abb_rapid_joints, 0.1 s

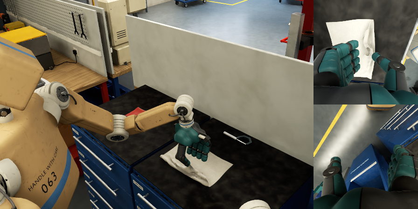R joints 57 16 62 19 -117 -80, 662 -242 178, 0 0 -100, 0 100 0, 156, tips 0 -96 181, 43 93 184, 14 93 184, -14 93 184, -43 93 184. L joints 25 32 96 -146 113 -121, 534 375 91, 10 0 -100, -66 -74 -6, 39, tips 0 33 180, 43 -32 184, 14 -32 184, -14 -32 184, -43 -32 184. Torso joints 743. Camera 521 -673 1001, -10 85 -52, 99 7 -7
T_ROB_R: MoveAbsJ [56.6,16.2,62.1,18.6,-116.9,-80.5], vmax, fine, tool0;
T_ROB_R: g_MoveTo 156.4;
T_ROB_R: Set_thumb [0.0,-95.8,180.6];
T_ROB_R: Set_index [42.7,92.9,183.7];
T_ROB_R: Set_middle [14.2,92.9,183.7];
T_ROB_R: Set_ring [-14.2,92.9,183.7];
T_ROB_R: Set_little [-42.7,92.9,183.7];
T_ROB_L: MoveAbsJ [24.8,32.2,96.0,-145.6,112.6,-120.8], vmax, fine, tool0;
T_ROB_L: g_MoveTo 39.3;
T_ROB_L: Set_thumb [0.0,33.4,180.3];
T_ROB_L: Set_index [42.7,-31.7,183.7];
T_ROB_L: Set_middle [14.2,-31.7,183.7];
T_ROB_L: Set_ring [-14.2,-31.7,183.7];
T_ROB_L: Set_little [-42.7,-31.7,183.7];
Set_torso [742.8];

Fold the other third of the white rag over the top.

T_ROB_R: MoveAbsJ [56.4,16.2,62.5,18.6,-117.2,-80.3], vmax, fine, tool0;
T_ROB_L: MoveAbsJ [28.0,28.7,92.3,-149.6,112.7,-121.0], vmax, fine, tool0;
T_ROB_L: g_MoveTo 34.2;
T_ROB_L: Set_thumb [0.0,30.1,179.7];
T_ROB_L: Set_index [42.7,-29.0,183.0];
T_ROB_L: Set_middle [14.2,-29.0,183.0];
T_ROB_L: Set_ring [-14.2,-29.0,183.0];
T_ROB_L: Set_little [-42.7,-29.0,183.0];
